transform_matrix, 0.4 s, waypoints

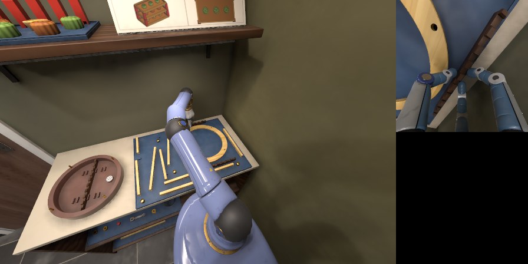R 688 -38 877, 5 0 -100, 100 1 5, 23, tips 0 -20 146, 17 10 146, -17 10 146. Base. Camera 16 124 1530, 65 -23 -73, -33 -94 0
matrix: -0.009 0.999 0.050 0.688 1.000 0.009 0.001 -0.038 0.001 0.050 -0.999 0.877; gripper: 0.023; thumb: 0.000 -0.020 0.146; index: 0.017 0.010 0.146; middle: -0.017 0.010 0.146
base: 0.000 0.000 0.000

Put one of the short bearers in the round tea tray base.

matrix: -0.009 0.999 0.050 0.688 1.000 0.009 0.002 -0.039 0.001 0.050 -0.999 0.877; gripper: 0.015; thumb: 0.000 -0.015 0.147; index: 0.014 0.008 0.146; middle: -0.013 0.008 0.146
